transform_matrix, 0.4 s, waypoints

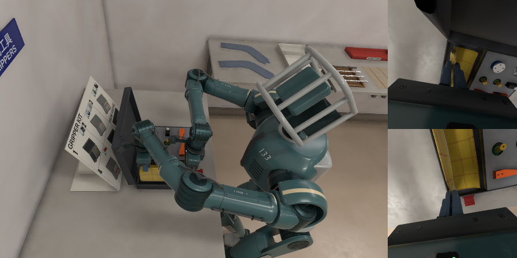R 361 -31 118, 17 1 -99, 4 -100 0, 2. L 518 -22 119, 0 0 -100, 4 -100 0, 7. Base. Camera 403 620 999, -6 -70 -71, -100 -1 9
right matrix: 0.985 0.040 0.170 0.361 0.039 -0.999 0.007 -0.031 0.170 -0.001 -0.985 0.118; gripper: 0.002
left matrix: 0.999 0.041 0.001 0.518 0.041 -0.999 -0.002 -0.022 0.001 0.002 -1.000 0.119; gripper: 0.007
base: 0.000 0.000 0.000

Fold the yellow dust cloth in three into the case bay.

right matrix: 0.985 0.040 0.169 0.360 0.039 -0.999 0.007 -0.036 0.170 -0.001 -0.986 0.104; gripper: 0.000
left matrix: 0.999 0.041 0.002 0.516 0.041 -0.999 -0.002 -0.026 0.001 0.002 -1.000 0.105; gripper: 0.006
